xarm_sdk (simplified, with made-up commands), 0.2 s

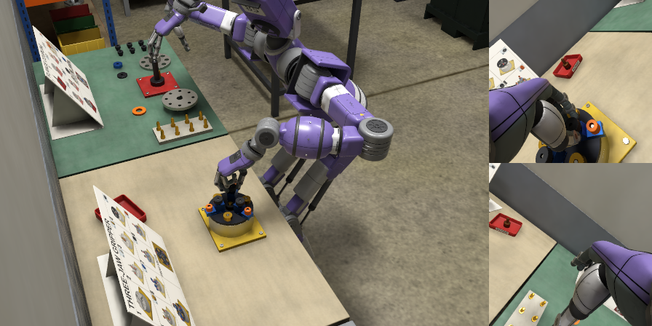R 421 -155 333, 0 0 -100, 100 0 0, 96, tips 15 -12 123, 21 106 124, 4 106 125, -13 107 122. L 423 324 120, 0 0 -100, -95 32 0, 18, tips 14 -31 124, 25 -63 125, 6 -63 125, -10 -42 57. Base. Camera 887 1447 1211, -32 -70 -64, -90 43 -2
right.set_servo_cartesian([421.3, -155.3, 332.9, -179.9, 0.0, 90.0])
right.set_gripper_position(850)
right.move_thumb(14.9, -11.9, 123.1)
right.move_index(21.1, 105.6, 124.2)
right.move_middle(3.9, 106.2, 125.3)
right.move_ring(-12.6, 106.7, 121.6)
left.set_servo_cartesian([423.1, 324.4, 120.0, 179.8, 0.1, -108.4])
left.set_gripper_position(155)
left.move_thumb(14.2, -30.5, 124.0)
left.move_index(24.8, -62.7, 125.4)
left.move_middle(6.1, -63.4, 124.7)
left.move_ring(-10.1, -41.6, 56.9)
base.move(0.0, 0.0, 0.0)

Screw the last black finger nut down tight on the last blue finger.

right.set_servo_cartesian([421.7, -155.7, 332.7, -179.9, 0.1, 90.0])
left.set_servo_cartesian([424.0, 323.2, 119.9, 179.8, 0.0, -134.3])
left.set_gripper_position(22)
left.move_thumb(18.7, -63.9, 108.4)
left.move_index(21.3, -44.3, 118.3)
left.move_middle(5.3, -47.2, 117.1)
left.move_ring(-10.1, -42.6, 56.1)
base.move(-0.1, 0.0, 0.0)
